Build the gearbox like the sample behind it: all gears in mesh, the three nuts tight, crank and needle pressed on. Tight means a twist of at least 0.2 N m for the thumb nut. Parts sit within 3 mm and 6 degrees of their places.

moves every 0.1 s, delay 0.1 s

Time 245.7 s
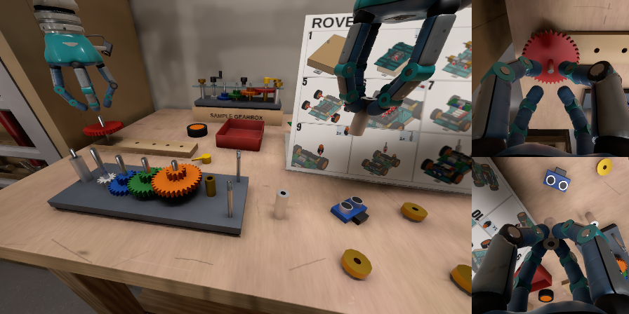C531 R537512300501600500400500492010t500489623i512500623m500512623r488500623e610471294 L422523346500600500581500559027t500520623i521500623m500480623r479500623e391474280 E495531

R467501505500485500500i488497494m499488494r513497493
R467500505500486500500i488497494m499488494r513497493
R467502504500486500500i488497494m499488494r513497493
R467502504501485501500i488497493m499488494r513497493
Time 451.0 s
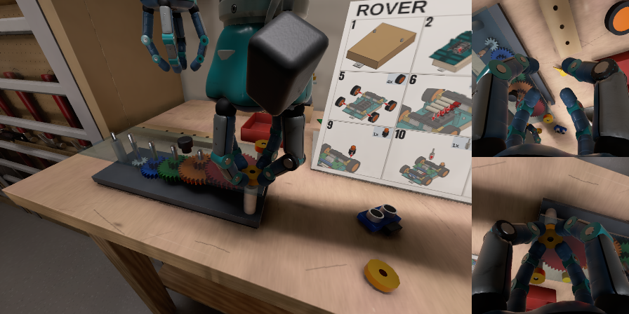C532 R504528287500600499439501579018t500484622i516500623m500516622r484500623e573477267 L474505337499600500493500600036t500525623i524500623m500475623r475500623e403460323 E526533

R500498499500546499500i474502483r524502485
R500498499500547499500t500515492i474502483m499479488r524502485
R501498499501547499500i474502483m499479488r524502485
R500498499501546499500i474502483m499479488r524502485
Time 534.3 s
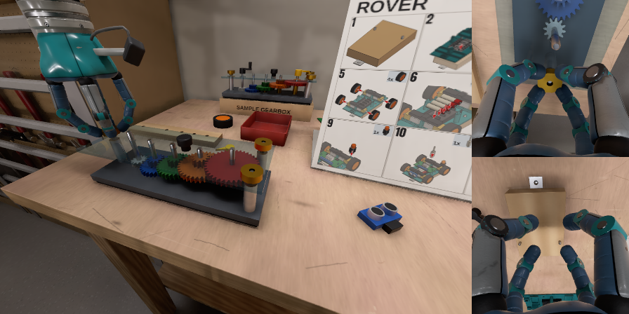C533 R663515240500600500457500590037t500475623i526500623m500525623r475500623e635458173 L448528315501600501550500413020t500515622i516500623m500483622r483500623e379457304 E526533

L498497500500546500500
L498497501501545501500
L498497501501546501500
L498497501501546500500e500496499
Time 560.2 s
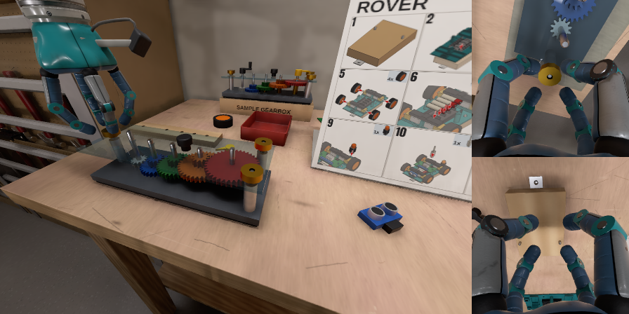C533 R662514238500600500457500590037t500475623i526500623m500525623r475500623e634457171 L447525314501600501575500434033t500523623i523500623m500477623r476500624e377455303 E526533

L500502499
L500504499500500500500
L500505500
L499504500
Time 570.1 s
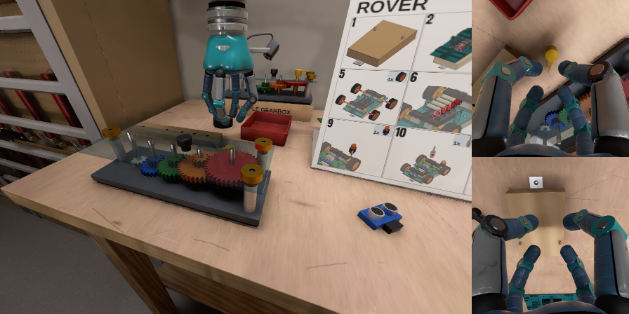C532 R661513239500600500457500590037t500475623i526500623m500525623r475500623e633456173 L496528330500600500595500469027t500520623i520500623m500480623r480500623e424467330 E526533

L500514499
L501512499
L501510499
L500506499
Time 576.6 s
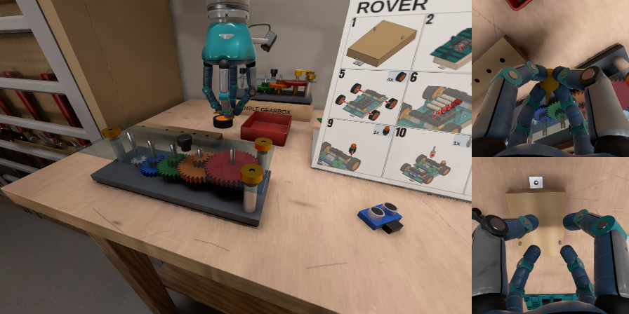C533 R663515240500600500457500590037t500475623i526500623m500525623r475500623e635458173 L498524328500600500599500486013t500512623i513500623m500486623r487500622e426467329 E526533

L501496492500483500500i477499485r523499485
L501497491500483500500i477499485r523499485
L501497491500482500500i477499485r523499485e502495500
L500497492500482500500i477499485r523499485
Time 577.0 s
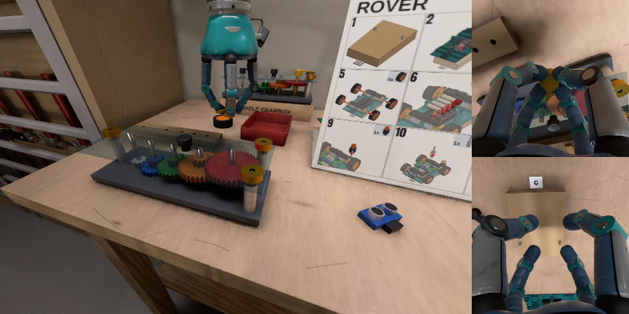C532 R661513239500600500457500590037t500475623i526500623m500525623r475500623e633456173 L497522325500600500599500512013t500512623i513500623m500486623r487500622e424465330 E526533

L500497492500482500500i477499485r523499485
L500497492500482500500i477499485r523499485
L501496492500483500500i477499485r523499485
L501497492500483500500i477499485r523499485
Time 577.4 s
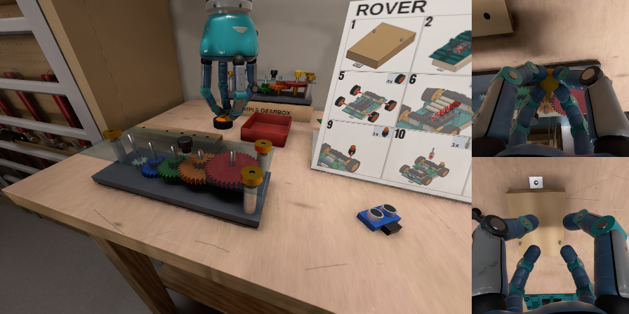C532 R661514239500600500457500590037t500475623i526500623m500525623r475500623e633457173 L497522322500600500592500538013t500512623i513500623m500486623r487500622e425464330 E526533

L500497492500482500500i477498485r523498485
L500497493500482500500i477498485r523498485
L500497492500482500500i477498485r523498485
L500496491500482500500i477498485r523498485
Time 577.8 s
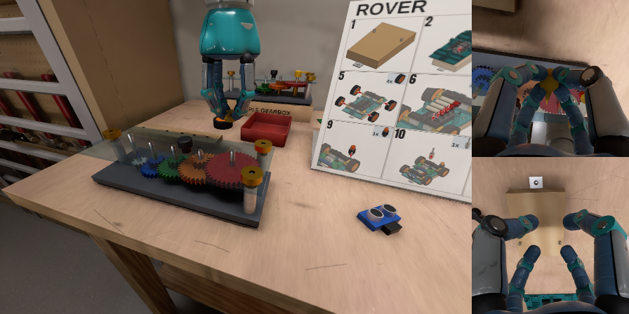C532 R661514239500600500457500590037t500475623i526500623m500525623r475500623e633457173 L497521319500600500579500562013t500512623i513500623m500486623r487500622e426464330 E526533

L500496492500482500500i477498485r523498485
L500497492500483500500i477498485r523498485
L500497492500483500500i477498485r523498485
L500496492500482500500i477498485r523498485
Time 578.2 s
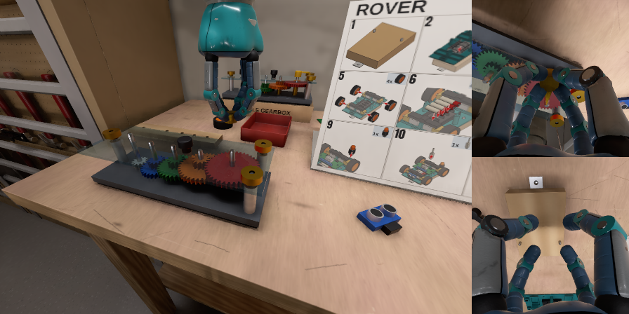C532 R661514239500600500457500590037t500475623i526500623m500525623r475500623e633457173 L497520315500600500559500580013t500512623i513500623m500486623r487500622e426463330 E526533

L500495492500482500500i477498485r523498485
L500496492500482500500i477498485r523498485
L500496492500482501500i477498485r523498485
L500497492500482501500i477498485r523498485
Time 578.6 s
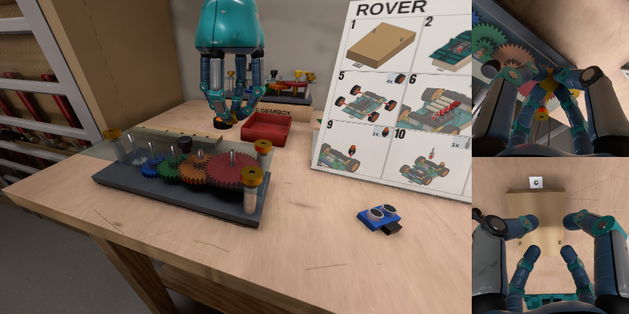C532 R661514239500600500457500590037t500475623i526500623m500525623r475500623e633457173 L497519312500600500535500593013t500512623i513500623m500486623r487500622e427463330 E526533

L501498491500482500500i477498485r523498485
L501499491500483500500i477498485r523498485
L500500491500483500500i477498485r523498485e503497500
L500501491500482500500i477498485r523498485
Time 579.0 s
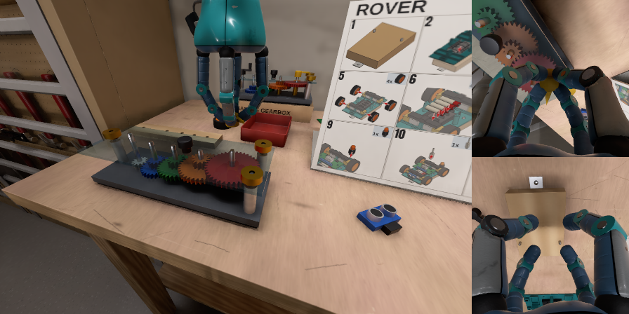C532 R661514239500600500457500590037t500475623i526500623m500525623r475500623e633457173 L498519309499600500509500600013t500512623i513500623m500486623r487500622e429462330 E526533

L500501490500482500500i477498485r523498485
L500502490500482500500i477498485m499525484r523498485
L500502491500482500500i477498485m499525484r523498485
L500502491500482500500i477498485m499525484r523498485
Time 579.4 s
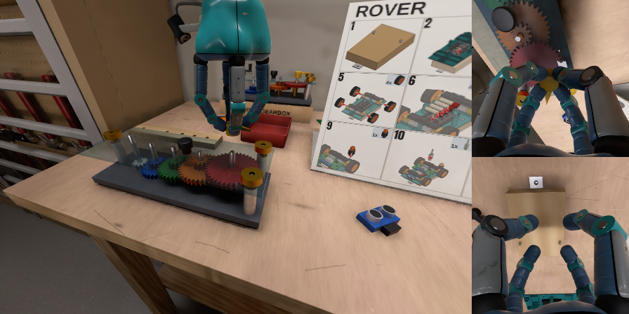C532 R661515239500600500457500590037t500475623i526500623m500525623r475500623e633457173 L498521305499600499482500598013t500512623i513500623m500486623r487500622e430463330 E526533

L500501490500483500500i477498485m499525484r523498485
L500501490500483500500i477498485m499525484r523498485
L500500492500485500500i477498485m499525484r523498485
L499499494500488500500i477498485m499525484r523498485
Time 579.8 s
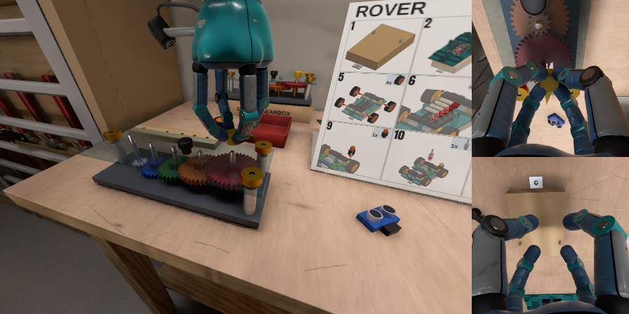C532 R661515239500600500457500590037t500475623i526500623m500525623r475500623e633457173 L498522301499600499457500590013t500512623i513500623m500486623r487500622e432463330 E526533

L499499495500492500500i477498485m499525484r523498485
L499499497500495500500i477498485m499525484r523498485
Li477498485m499525484r523498485
Li477498485m499525484r523498485
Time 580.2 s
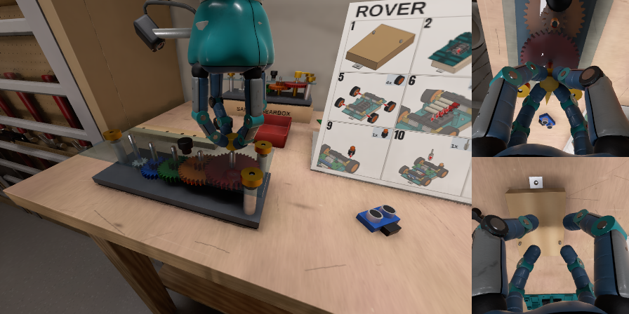C532 R661515239500600500457500590037t500475623i526500623m500525623r475500623e633457173 L498523299499600499445500583013t500512623i513500623m500486623r487500622e433464330 E526533

Li477498485m499525484r523498485
L500498499i477498485m499525484r523498485
Li477497485m499525484r523498485
Li477497485m499525484r523498485
L499498500i477497485m499525484r523497485
L499499500i477497485m499525484r523497484
L499500500i477497485m499525484r523497484
L499500500i477497485m499525484r523497485
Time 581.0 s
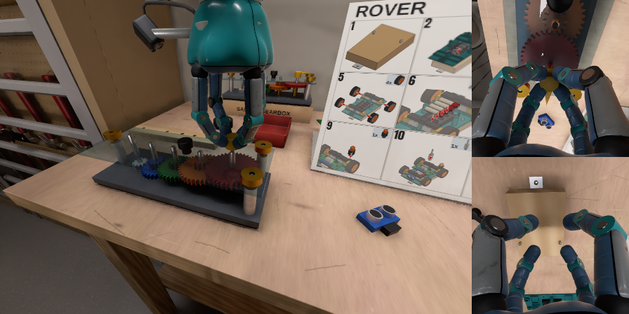C533 R663516240500600500457500590037t500475623i526500623m500525623r475500623e636458173 L500524299499600499444500583013t500512623i513500623m500486623r487500622e434465330 E526533

L500500500i477497485m499525484r523497485
Li477497485m499525484r523497485
L499499499i477497485m499525484r523497485
Li477497485m499525484r523497485
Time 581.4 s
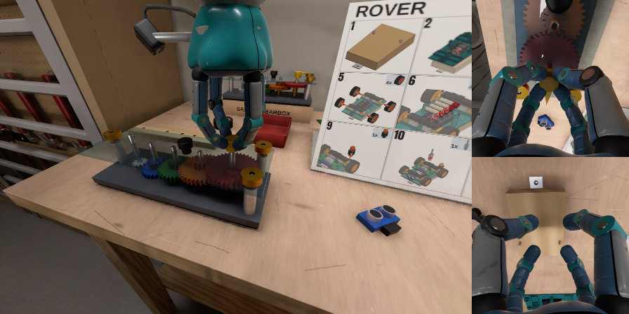C532 R661515239500600500457500590037t500475623i526500623m500525623r475500623e633457173 L498523299499600499445500583013t500512623i513500623m500486623r487500622e432464330 E526533

Li477497485m499525484r523497485
Li477497485m499525484r523497485
Li477497485m499525484r523497485
Li477497485m499525484r523497485
Li477497485m499525484r523497485
L500499500i477497485m499525484r523497485
Li477497485m499525484r523497485
Li477497485m499525484r523497485
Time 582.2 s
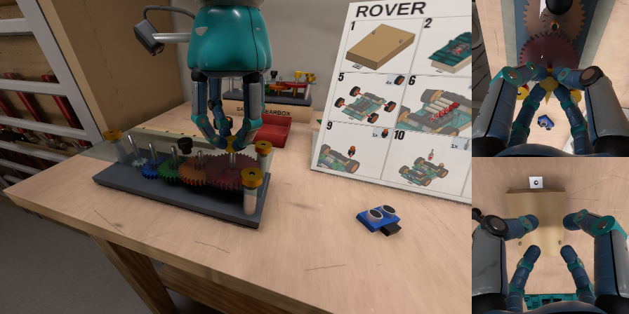C532 R661515239500600500457500590037t500475623i526500623m500525623r475500623e633457173 L498524299499600499445500583013t500512622i513500623m500486623r487500622e432464330 E526533

L500500499i477497485m499525484r523497485
Li477497486m499525484r523497486
L500500499i477497486m499525484r523497486
L500501499i477497486m499525484r523497486
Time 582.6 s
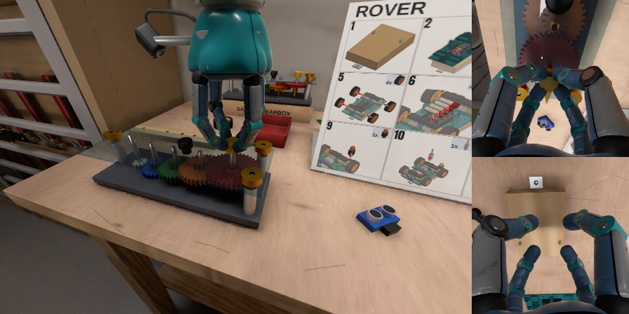C532 R661515239500600500457500590037t500475623i526500623m500525623r475500623e633457173 L498524299499600499445500583013t500512622i513500623m500486623r487500622e432465330 E526533

Li477497486m499525484r523497486
L499500498i477497486m499525484r523497486
L499500499i477497486m499525484r523497485
L499501499i477497486m499525484r523497485
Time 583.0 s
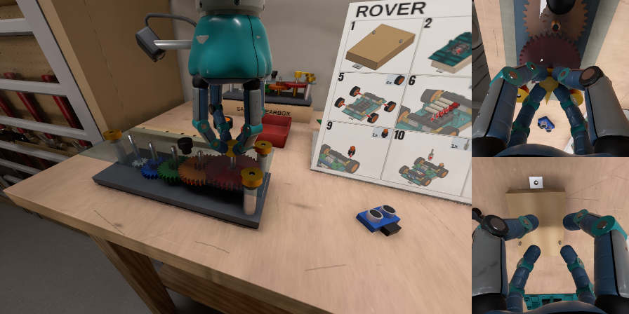C532 R661515239500600500457500590037t500475623i526500623m500525623r475500623e633457173 L498525299499600499445500583013t500512622i513500623m500486623r487500622e433465330 E526533

Li477497486m499525484r523497485
L500500499t500486492i477497486m499525484r523497485
L500500499i477497486m499525484r523497485
L500500499i477497485m499525483r523497485
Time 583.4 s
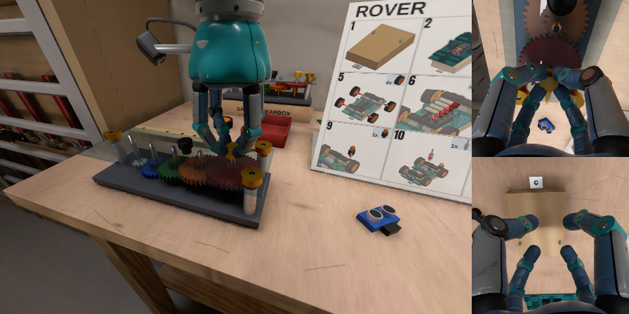C532 R661515239500600500457500590037t500475623i526500623m500525623r475500623e633457173 L498526299499600499445500583013t500512622i513500623m500486623r487500622e433466330 E526533

L500500499i477496485m499525483r523497485
Li477496486m499525484r523497485
Li477496486m499525484r523497485
Li477496486m499525484r523497485
Li477496486m499525484r523497485
Li477496486m499525484r523496485
Li477496486m499525484r523496485
L500499500i477496486m499525484r523496485
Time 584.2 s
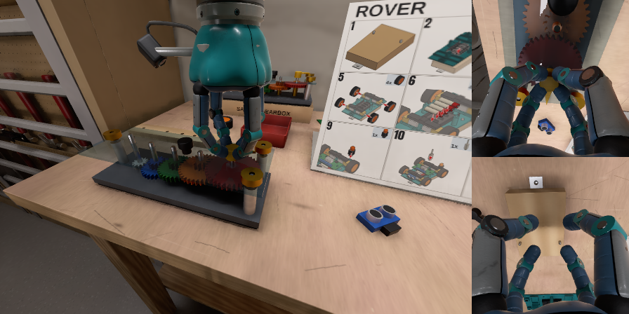C532 R661515239500600500457500590037t500475623i526500623m500525623r475500623e633457173 L498527299499600499445500583013t500512622i513500623m500486622r487500622e433466330 E526533

L499500500i477496486m499525484r523496485
L499501500i477496486m499525484r523496485
Li477496486m499525484r523496485
L500501500t500484490i475496483m499528480r526497482
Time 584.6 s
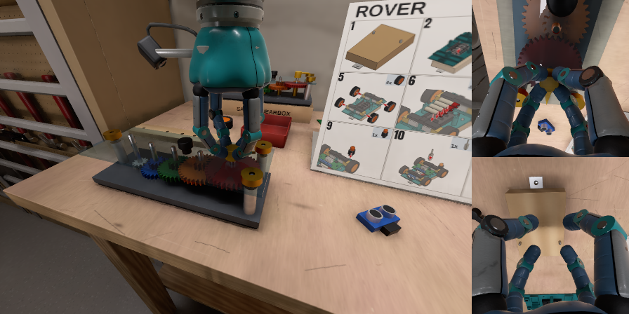C532 R661515239500600500457500590037t500475623i526500623m500525623r475500623e633457173 L498527299499600499445500583013t500512622i513500622m500486622r487500622e433466330 E526533

L500501500t500482488i472497480m499531477r529497479
Lt500480486i469497477m499533474r531497476
L500502499t500480487i470497478m499533474r531497476
Li470497478m499533474r531497476
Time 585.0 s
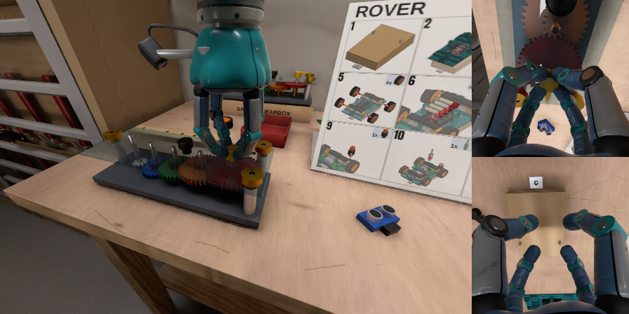C532 R661515239500600500457500590037t500475623i526500623m500525623r475500623e633457173 L498527299499600499445500583012t500511622i512500622m500486622r487500622e433467330 E526533

L499503499i470497478m499532475r531497476
Li470497478m499533475r531497476
Li470497478m499532475r531497476
Li470497478m499532475r531497476
L500503500i470497478m499532475r531497476
Li470496478m499532475r531497476
Li470496478m499532475r531497476
Li470496478m499532475r531497476
L499504500i470496479m499533475r531497476
L499505500i470496479m499533475r531497476
Lt500481488i471496479m499533475r531496476
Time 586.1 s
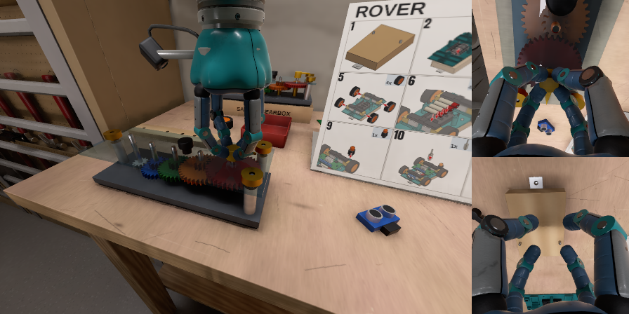C532 R661515239500600500457500590037t500475623i526500623m500525623r475500623e633457173 L498527299500600499445500583012t500511622i512500622m500486622r487500622e433467330 E526533

L500506500i471496479m499533475r531496476
L500507500i471496479m499533475r531496476
L500508499t500479485i469500477m500532476r530500477
hold
L499509499500500500500
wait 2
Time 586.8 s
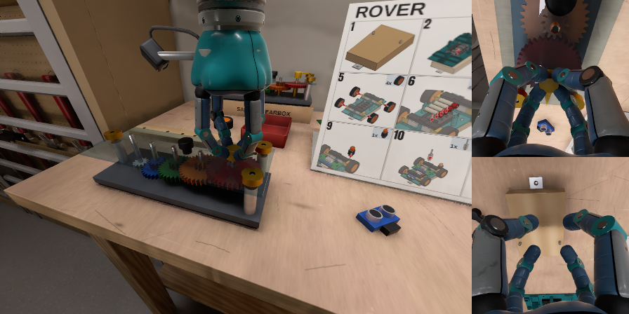C532 R661515239500600500457500590037t500475623i526500623m500525623r475500623e633457173 L498527299500600500445500583012t500511622i512500621m500486622r487500622e433467330 E526533

hold
L499508500
L499506500
L499505500
L499504500
L499502500
L499501500
L500500500
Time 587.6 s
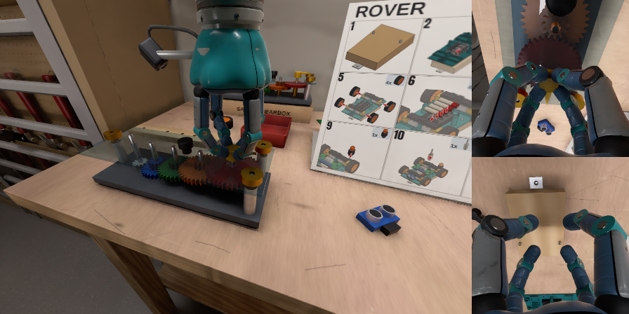C533 R663516240500600500457500590037t500475623i526500623m500525623r475500623e636458173 L500528299500600499445500583012t500511621i512500622m500486622r487500622e435468330 E526533

L500499500
L500498500
L500497500
hold
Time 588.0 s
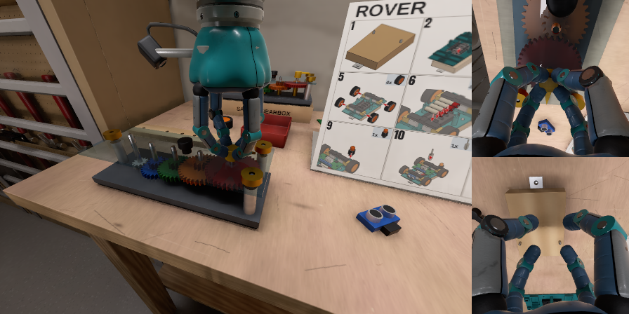C532 R661514239500600500457500590037t500475623i526500623m500525623r475500623e633457173 L498527299499600499445500583012t500511621i512500622m500486622r487500622e433467330 E526533

L501497500t500482488i473500480m500530479r528500480
L501496500t500480486i470500477m500532476r530500477
hold
hold
hold
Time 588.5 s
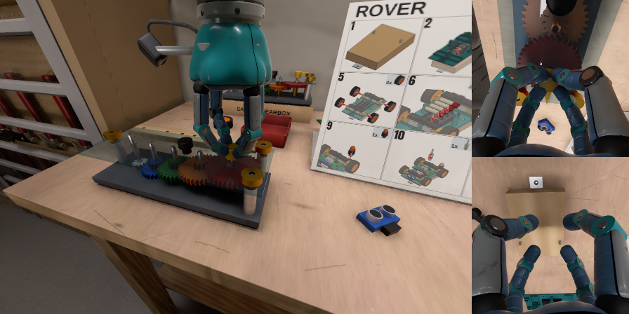C532 R661514239500600500457500590037t500475623i526500623m500525623r475500623e633457173 L498526299499600499445500583012t500511621i512500622m500486623r487500622e433466330 E526533

hold
L500499500
hold
L500500500e500497500
hold
L500500501
hold
L499500500
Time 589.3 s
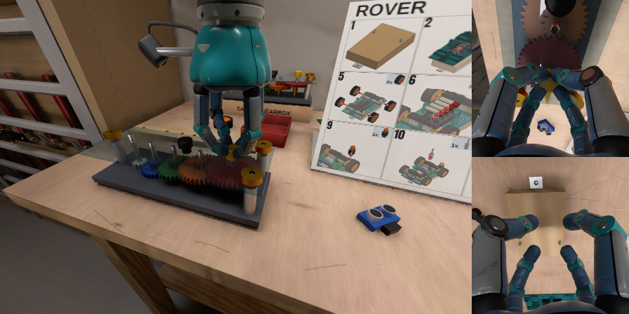C532 R661514239500600500457500590037t500475623i526500623m500525623r475500623e633457173 L498527299499600499445500583012t500511621i512500622m500486623r487500622e433465330 E526533

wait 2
Lt500484490i476500484m500526483r524500484
Lt500494497i491500496m500510496r509500496
Lt500501500i501500500m500499500r499500500
L500500500t500502500i502500500m500498500r498500500
Lt500503500i504500500m500497500r497500500
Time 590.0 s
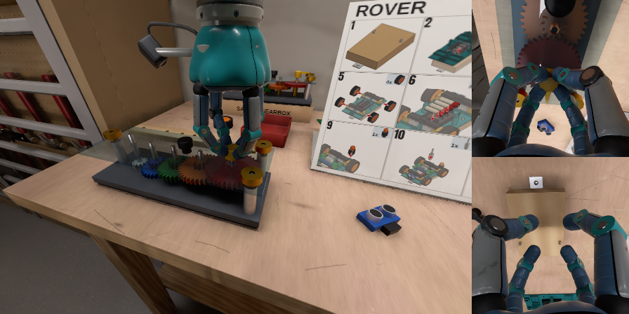C532 R661514239500600500457500590037t500475623i526500623m500525623r475500623e633457173 L498527299500600499445500583014t500512622i512500622m500484623r486500622e433465330 E526533

Lt500504500i505500500m500497500r496500500
Lt500507500i508500500m500494499r494500500
Lt500507501i507500501m500495500
Lm500497500r496500501
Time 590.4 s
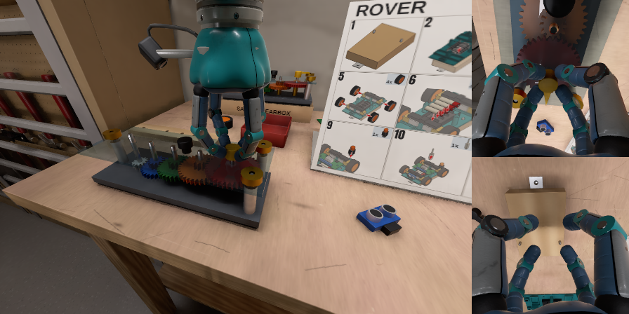C532 R661514239500600500457500590037t500475623i526500623m500525623r475500623e633457173 L498527299500600500445500583023t500517622i517500622m500480623r482500622e433466330 E526533

hold
hold
Lt500501500
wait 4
L499496499
L499493499
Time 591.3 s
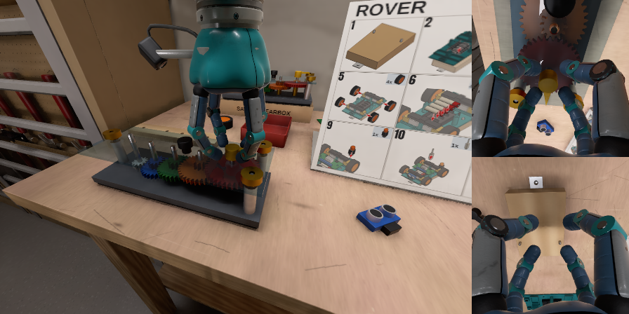C532 R661514239500600500457500590037t500475623i526500623m500525623r475500623e633457173 L498527299500600500445500583031t500522623i522500623m500478623r478500623e433466330 E526533

L500491499
L500489499
L500487500
L498485500
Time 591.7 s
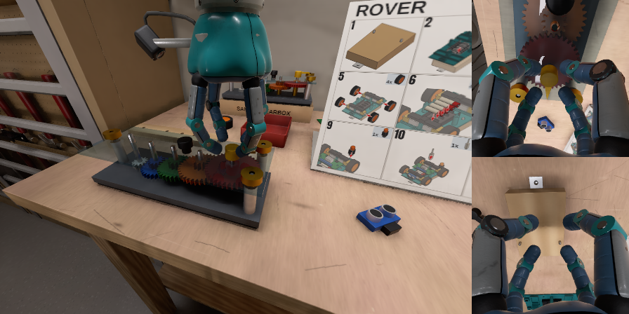C532 R661514239500600500457500590037t500475623i526500623m500525623r475500623e633457173 L498524299500600500445500583031t500522623i522500623m500478623r478500623e432464330 E526533

L495482500
L491480500
L487480501
L483481502500501500500
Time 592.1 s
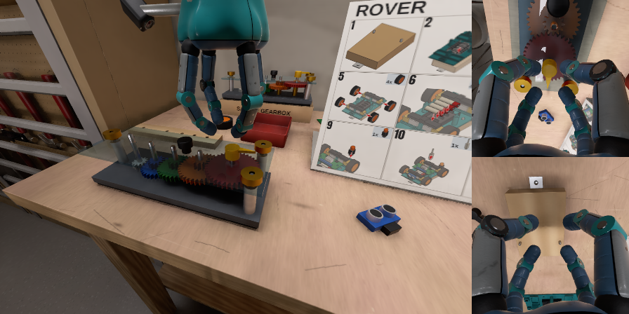C533 R663516240500600500457500590037t500475623i526500623m500525623r475500623e635458173 L498519299500600500444500583031t500522623i522500623m500478623r478500623e432461329 E526533

L480482502500502500500
L476483501500503500500
L473484500500504500500
L471486499500505500500
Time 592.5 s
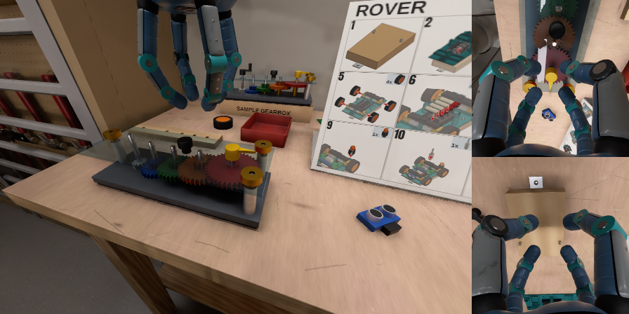C532 R661514239500600500457500590037t500475623i526500623m500525623r475500623e633457173 L487510300500600500447500585031t500522623i522500623m500478623r478500623e420455328 E526533

L470489499500505501500
L474491500500504501500
L479493501500504500500
L486494500
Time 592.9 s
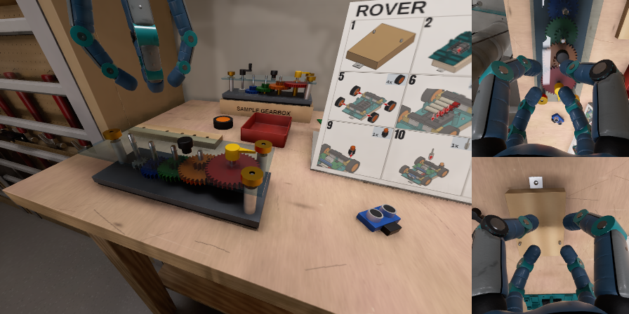C532 R661514239500600500457500590037t500475623i526500623m500525623r475500623e633457173 L475505301500600500453500588031t500522623i522500623m500478623r478500623e406452323 E526533

L492496499
L496497498
hold
hold
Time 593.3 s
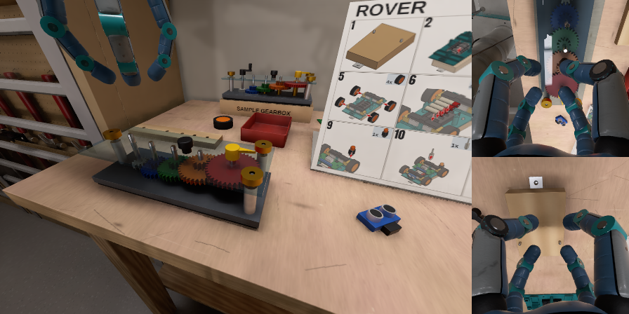C532 R661514239500600500457500590037t500475623i526500623m500525623r475500623e633457173 L471504301500600500455500589031t500522623i522500623m500478623r478500623e401451321 E526533

hold
R500498498 B500500501
R500498497 L499498500 B500500503
R500498496 L497498499 B500500507
R500498495 L496499498500499500500 B500500512
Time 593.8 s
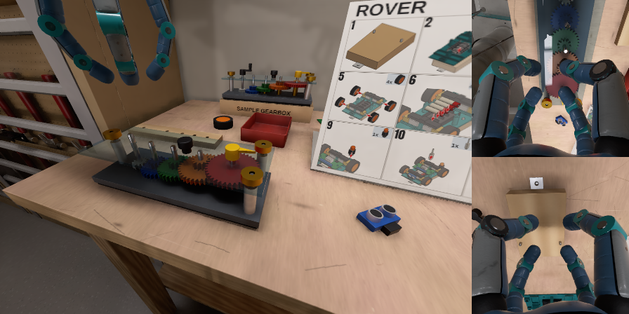C532 R661514239500600500457500590037t500475623i526500623m500525623r475500623e633457172 L470504301500600500455500589031t500522623i522500623m500478623r478500623e401451321 E526533

R500498493500501500500 L494499498500498500500 B500500516
R501499490500502500500 L494499498 B500501518
R501499486500502500500 L494499498500499500500 B500502520
R501499483500503500500 L495499499500499500500 B500502521
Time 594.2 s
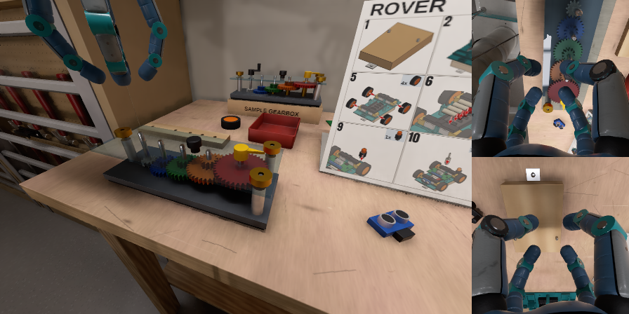C532 R662514237500600500458500591037t500475623i526500623m500525623r475500623e632455170 L468504300500600500452500588031t500522623i522500623m500478623r478500623e399451320 E526533

R501499480500504500500 L496498499 B500503522
R501498478500504499500 L496498499 B500504523
R500498476500504500500 L496499499500499500500 B500505523
R500498476500504500500 L497499500 B500505523
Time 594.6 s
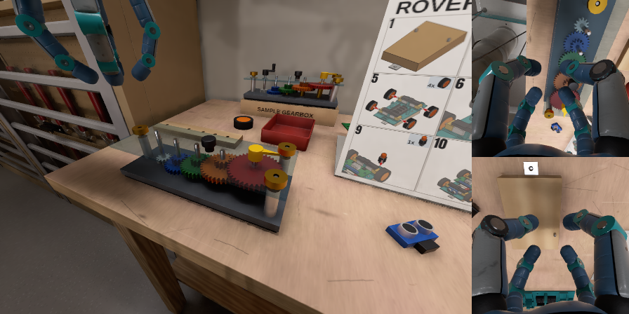C533 R661514227500600500464500593037t500475623i526500623m500525623r475500623e628451163 L466504300500600500452500588031t500522623i522500623m500478623r478500623e397450319 E526533

R500498476500504500500 B500506522
R500499476500504500500 L499498501 B500507520
R499499476500504500500 L500498501500501500500 B500508518
R498498477500503500500 B499508516
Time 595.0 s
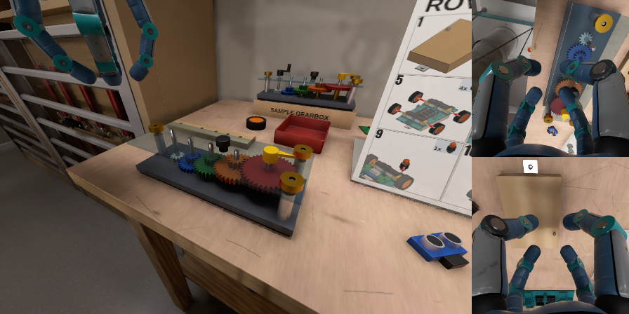C533 R661515216500600500470500595037t500475623i526500623m500525623r475500623e623444157 L465504301500600499452500588031t500522623i522500623m500478623r478500623e396450319 E526533

R498498480500503500500 L501498500500501500500 B499509513
R498498483500503500500 L501498500 B500509512
R498499487 L502499501500501500500 B500510508
R499499489500502500500 L503499501500502500500
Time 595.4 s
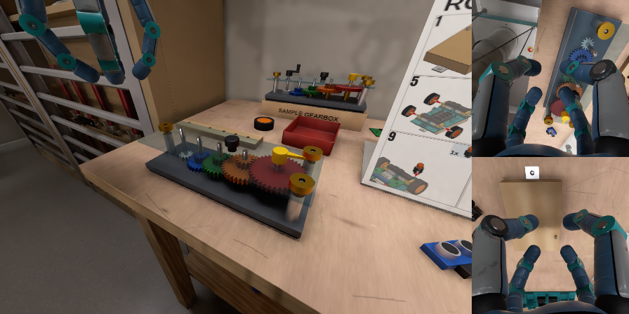C533 R666516211500600500473500596037t500475623i526500623m500525623r475500623e625440156 L470505301500600499452500588031t500522623i522500623m500478623r478500623e399452318 E526533

R499498489 L503499500
R499498492500501500500 L503499500501501500500
R499499496 L502499501
R500499498
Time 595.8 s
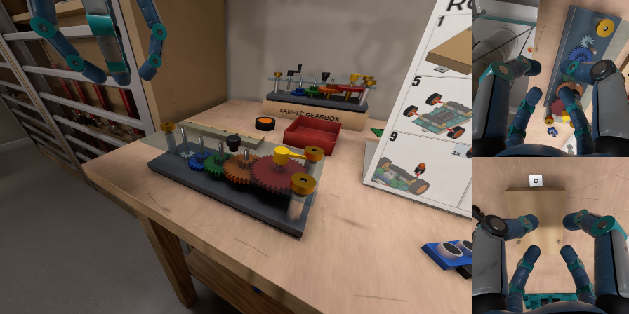C533 R665516207500600500475500597037t500475623i526500623m500525623r475500623e623437155 L471506302500600500454500589031t500522623i522500623m500478623r478500623e401452319 E526533

R500498498500501500500
R499498498 L500498499
hold
hold
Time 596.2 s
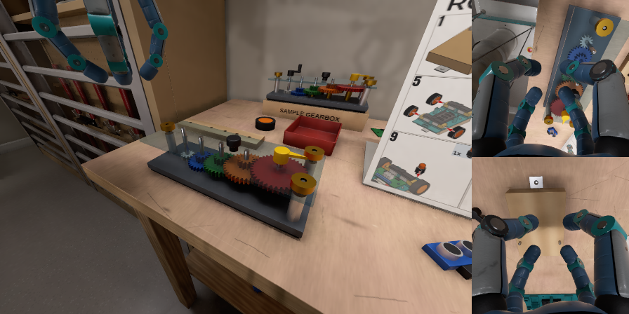C533 R665516207500600499476501597037t500475623i526500623m500525623r475500623e622437154 L471506302500600500454500589031t500522623i522500623m500478623r478500623e401452319 E526533

R503499499500499500500t500501500i498500500m500498500r501500500 B500500500
R506500498500497500500t500505498i493500498m500493497r506500498
R511502495500493500500t500501500i498500500m500499500r501500500
R517503493500489500500t500506498i492500497m500492497r508500497
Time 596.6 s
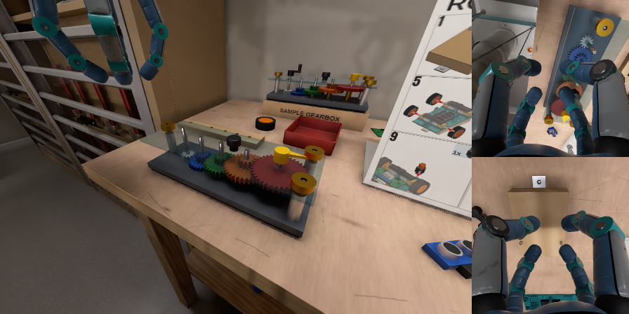C533 R667516206500600499473501596031t500477622i523500622m500522622r478500622e623437154 L472505302500600500454500589031t500522623i522500623m500478623r478500623e401452319 E526533

R522504491500486500500t500498501i502500501m500502501r498500501 L500499500
R526505489500484500500t500498501i502500501
R529505487501483500500
R530505487501483500500
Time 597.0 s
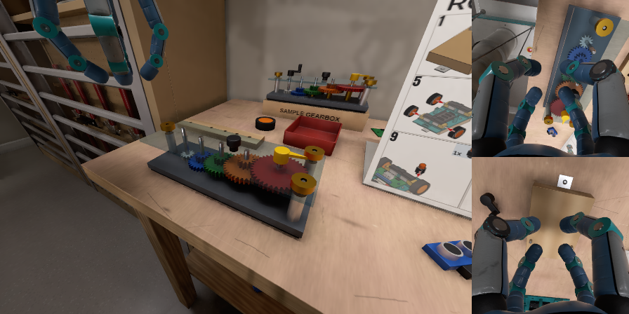C533 R678519202500600500452500588032t500477623i523500622m500522622r477500622e626441156 L472506302500600500454500589031t500522623i522500623m500478623r478500623e401452319 E526533

R530506487500483500500
R529506487500482500500
R528506489500483499500
R526507490500485499500
